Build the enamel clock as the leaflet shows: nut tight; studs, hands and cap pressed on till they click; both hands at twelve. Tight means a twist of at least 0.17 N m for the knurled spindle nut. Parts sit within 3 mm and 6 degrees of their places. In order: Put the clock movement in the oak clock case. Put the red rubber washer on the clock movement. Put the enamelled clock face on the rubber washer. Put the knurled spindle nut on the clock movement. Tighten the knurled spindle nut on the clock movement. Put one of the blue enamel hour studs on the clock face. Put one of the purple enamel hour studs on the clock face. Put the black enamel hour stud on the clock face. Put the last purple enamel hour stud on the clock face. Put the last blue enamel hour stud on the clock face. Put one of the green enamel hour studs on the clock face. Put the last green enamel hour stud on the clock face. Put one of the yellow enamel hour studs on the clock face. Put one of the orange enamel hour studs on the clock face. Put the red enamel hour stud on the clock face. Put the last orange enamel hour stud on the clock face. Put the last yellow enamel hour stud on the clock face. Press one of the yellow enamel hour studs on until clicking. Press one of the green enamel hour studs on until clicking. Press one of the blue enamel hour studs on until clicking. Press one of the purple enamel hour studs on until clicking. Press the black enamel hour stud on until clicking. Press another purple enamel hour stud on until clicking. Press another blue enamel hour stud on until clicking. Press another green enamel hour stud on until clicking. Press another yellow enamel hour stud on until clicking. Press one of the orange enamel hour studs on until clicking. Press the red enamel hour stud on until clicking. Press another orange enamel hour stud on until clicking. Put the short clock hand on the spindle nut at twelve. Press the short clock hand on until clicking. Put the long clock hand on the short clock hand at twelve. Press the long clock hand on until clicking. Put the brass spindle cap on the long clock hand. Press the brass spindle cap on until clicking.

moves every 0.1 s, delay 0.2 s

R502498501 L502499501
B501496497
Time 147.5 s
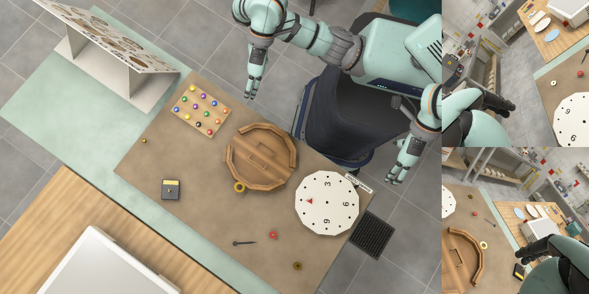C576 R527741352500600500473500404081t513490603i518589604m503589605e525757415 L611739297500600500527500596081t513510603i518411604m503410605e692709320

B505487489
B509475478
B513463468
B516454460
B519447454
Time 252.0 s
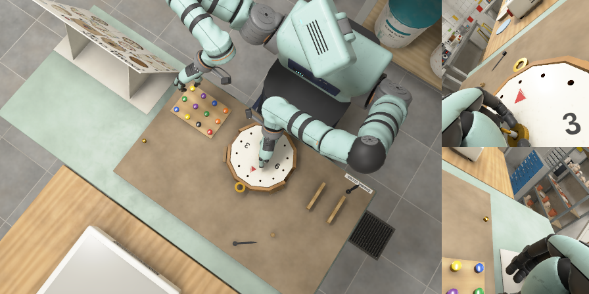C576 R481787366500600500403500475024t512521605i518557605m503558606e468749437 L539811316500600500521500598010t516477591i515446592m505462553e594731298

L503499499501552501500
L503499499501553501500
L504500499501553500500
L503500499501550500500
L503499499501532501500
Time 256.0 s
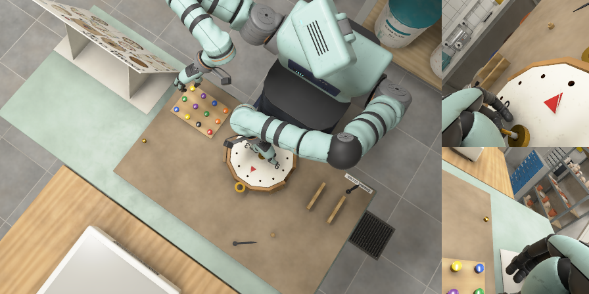C576 R481787366500600500403500475024t512521605i518557605m503558606e468749437 L539811316500600500420500560025t514486590i513435591m505464562e581738304

Lt500496500i500505500
hold
Li500505500
Lt500498500i500505500
Lt500498500i500505500
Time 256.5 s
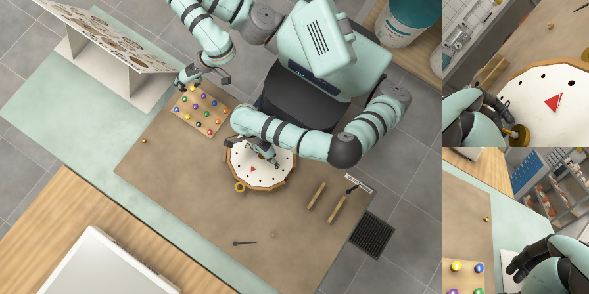C576 R481787366500600500403500475024t512521605i518557605m503558606e468750437 L539811316500600500420500561019t514483590i514439591m505464562e581738304

Lt501497500i501505500
Lt501497500i501505500
Lt501496500i501505500
Lt500501500i500502500
Lt500493498i501507497m500500499
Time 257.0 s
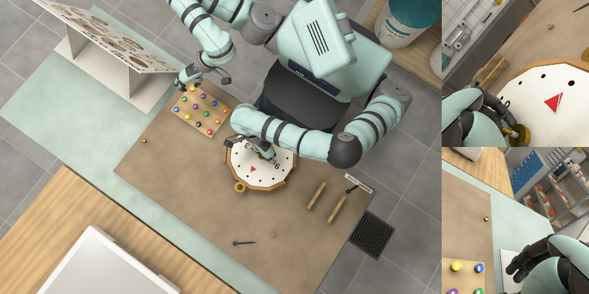C576 R481787366500600500403500475024t512521605i518557605m503558606e468750437 L539811316500600500420500561012t514480591i515446592m505464562e581738304

Lt502484493i503514491m500500498
L501499500500502500500t503476488i505520486m500500497
L501499500500519500500
L502499499500539500500t502476487i500522485m500500497
L503499500500548500500
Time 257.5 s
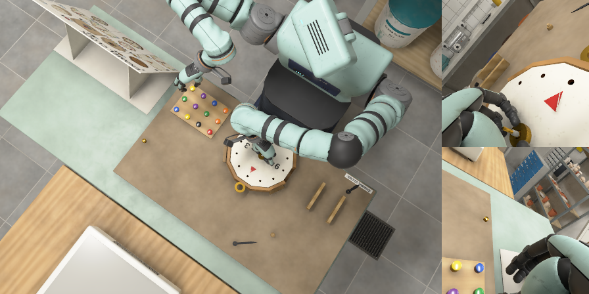C576 R481787366500600500403500475024t512521605i518557605m503558606e468750437 L539811316500600500424500565010t515478591i517447591m505464560e581738304

L502499500500550500500i505523484m500500497
L502500499500551500500
L502500499500551500500e527498480
L502500499500550500500t501477486m500500498
L502500499500548500500
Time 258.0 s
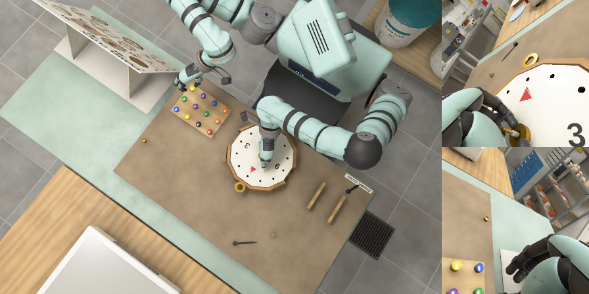C576 R481786366500600500403500475024t512521605i518557605m503558606e468749437 L539811316500600500505500600009t516477591i515447592m505464556e590731302

L502500500500532500500
Lm500499498
L502500500
hold
L502500500500502500500
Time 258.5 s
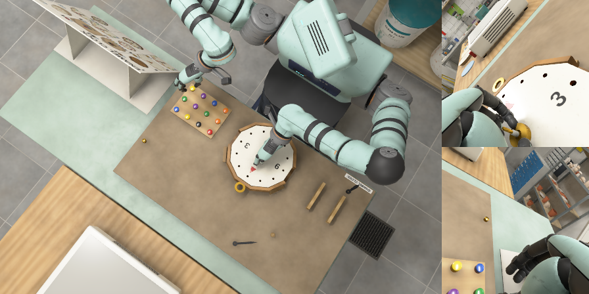C576 R481787366500600500403500475024t512521605i518557605m503558606e468750437 L539811316500600500558500582010t517477591i515447592m505463553e603731293

L502501499500518500500
L502501499500536500500
L503501499501545500500
L503501499501548500500
L503501499501548500500
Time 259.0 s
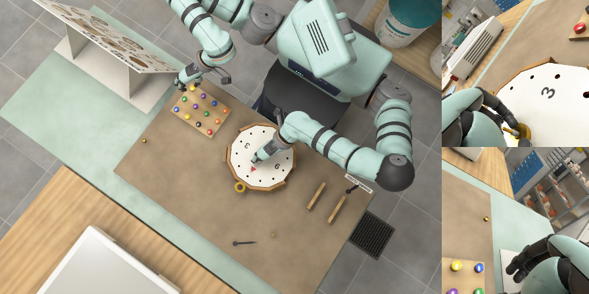C576 R481786366500600500403500475024t512521605i518557605m503558606e468750437 L539811316501600500583500556010t517477591i515446592m505463553e609733289

L502501499501545500500
L502501499501529501500e511506495
L502501499500511502500
hold
hold
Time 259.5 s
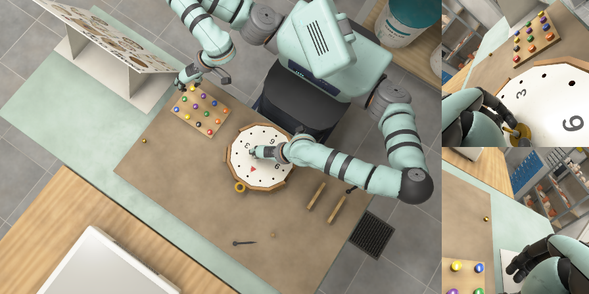C576 R481787366500600500403500475024t512521605i518557605m503558606e468750437 L538811316500600499599500487010t517477591i515446592m505463553e623739282

Lt499481490i504520487
Lt499492497i501509496
Lt500501500i500500501
Li500499500
Lt500502500i500498500
L502500499t499503500i500498499
Lt499506500i500494500m500500501
Lt498510501i499489499m500501505
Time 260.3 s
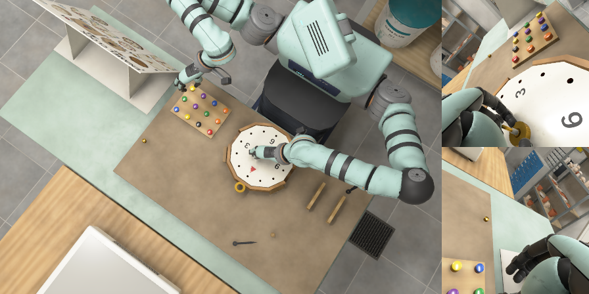C576 R481787366500600500403500475024t512521605i518557605m503558606e468750437 L538811316500600499599500487012t517478591i514444593m505463553e623740282

Lt497507500i498489498m500502506
Lt497503499m500501506
L501499501500498500500i500499500m500500505
L502499501500482499500i500502500
L503499501500462499500i500503501m500499502
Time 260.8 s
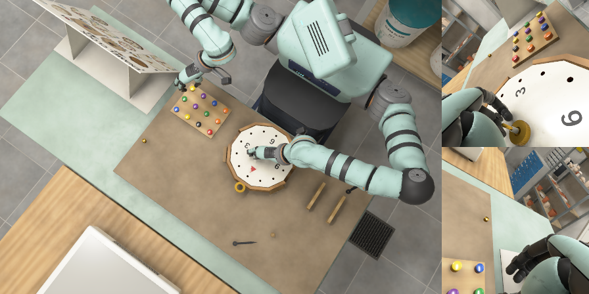C576 R481786366500600500403500475024t512521605i518557605m503558606e468750438 L539811315500600500599500487026t514487591i513432591m505464558e623740282

L502498501500452500500
L501497501499451501500
L501498501499451501500m500500501
L501498501499450500500
L501499501499450500500
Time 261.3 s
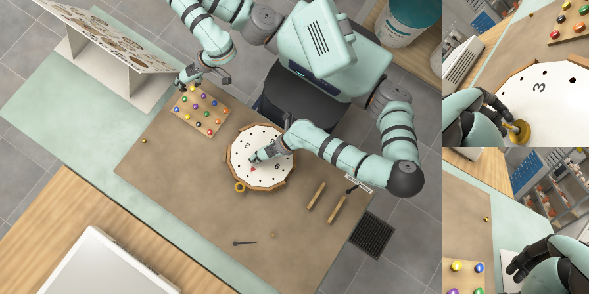C576 R481786366500600500403500475024t512521605i518557605m503558606e468750438 L539811316501600501586499550025t513487591i513435592m505463562e614735287

L501499502499450500500
L502499502499451500500
L502498502499451499500
L502499501500451499500
L501499501500451500500
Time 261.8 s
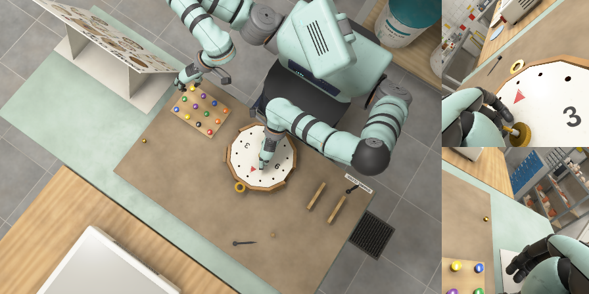C576 R481786366500600500403500475024t512521605i518557605m503558606e468750437 L539811316500600500501500600025t513486591i513435592m505464563e590731301

L501499501499451500500
L501499501500453500500
L502499501500470500500
hold
L502499500500499500500
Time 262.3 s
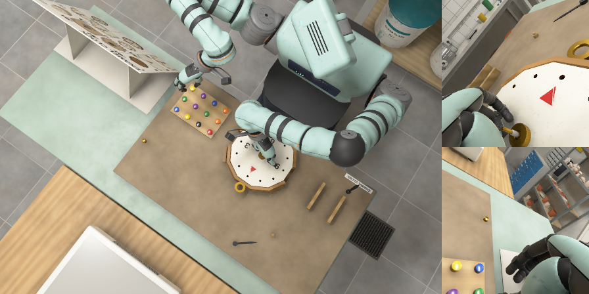C576 R481787366500600500403500475024t512521605i518557605m503558606e468750437 L539811317500600500426500568025t513486591i513435592m505464563e582737304

hold
Lt500499500i500503500
Lt501496500i501505500
Li501505500
Lt501496500i501505500
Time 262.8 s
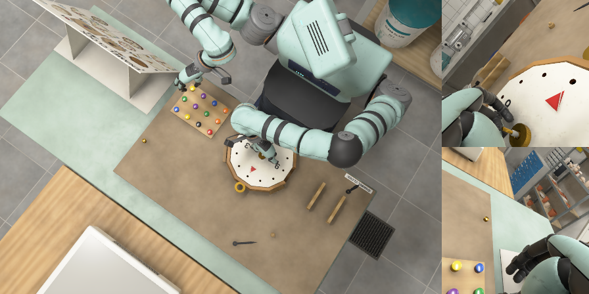C576 R481786366500600500403500475024t512521605i518557605m503558606e468750437 L539811317500600500420500561023t513486591i513436592m505464563e581738304

Lt500498500i501505500
Lt500498500i501505500
Lt500497500i500505500
Lt500496500i500505500
Lt500496500i500505500
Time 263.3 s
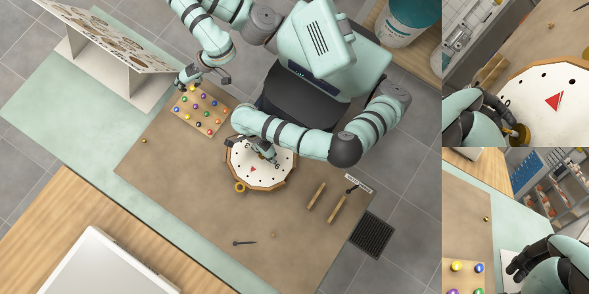C576 R481786366500600500403500475024t512521605i518557605m503558606e468750437 L539811317500600500421500561015t514482591i515444592m505464563e581738304

Lt500498499i500503498
Lt501489495i502511493m500500498
Lt502480490i504519487m500500497
L501498501500502500500t503477488i505521485
L501499500500517500500t503477488i505523484m500500497
L501499500500534500500t502476487m500500497
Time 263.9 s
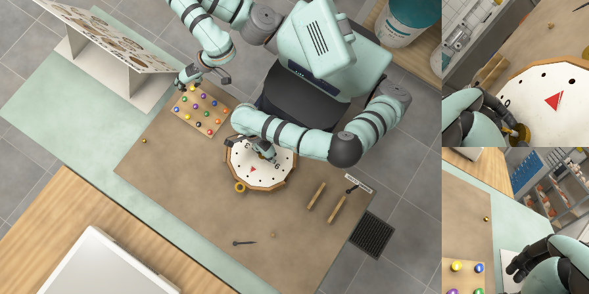C576 R481787366500600500403500475024t512521605i518557605m503558606e468750437 L539811317500600500421500561010t514478591i515447592m505463560e581738304

L501499499500542500500t501477487
L501499499500544500500m500500497
L501499499500544501500e519493488
L501499500500544500500
L501499500500544500500t498478487m500500498
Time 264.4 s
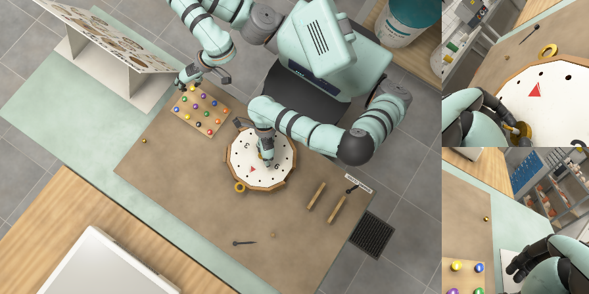C576 R481786366500600500403500475024t512521605i518557605m503558606e468750437 L539811317500600500476500597009t519477591i515447592m505463556e586732304

L501499500500542500500
L501499500500528500500
Lt496478487i505524483m500499498
hold
hold
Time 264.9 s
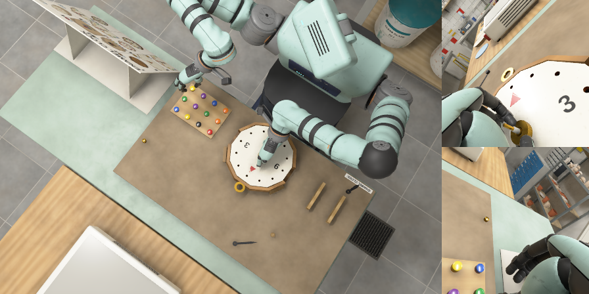C576 R481786366500600500403500475024t512521605i518557605m503558606e468750438 L539811316500600500541500591009t521477591i515446592m505463554e598730297

L500499501500514500500
L500499501500528500500
L501499501501532501500i506524482
L501499501501530500500
L501499501500519500500
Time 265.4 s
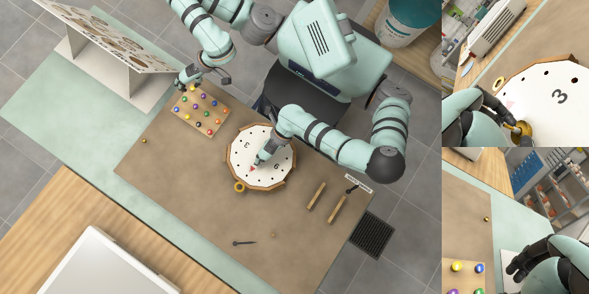C576 R481786366500600500403500475024t512521605i518557605m503558606e468750438 L539811316500600500568500573009t520476591i514446593m505462552e606732291

L501499502500508500500t493478486
hold
hold
Lt496482491i504520487
Lt497494498i502508497
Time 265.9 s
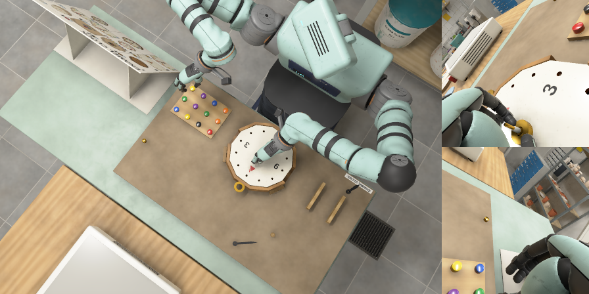C576 R481786366500600500403500475024t512521605i518557605m503558606e468750438 L539811316500600500579500561009t522476591i514446593m505462552e610733289

Lt500501500i500499500
Lt500502500
Lt500503500i500498500
Lt500503500i500498500
Lt498506500i499494499m500500502
Lt495509500i498489498m500501505
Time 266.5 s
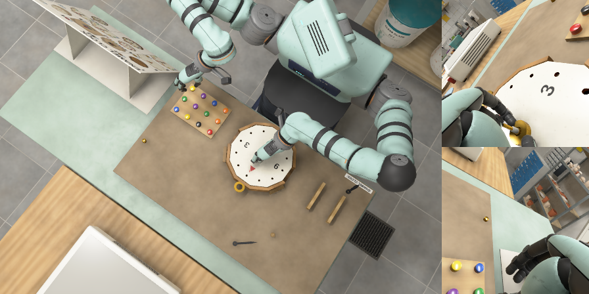C576 R481786366500600500403500475024t512521605i518557605m503558606e468750438 L539811316501600500580500560012t522478591i514444593m505462552e610733289

Lt494507501i499489498m500502506
Lt495504499i500495499m500501506
Lt496501499i500501500m500500505
hold
hold
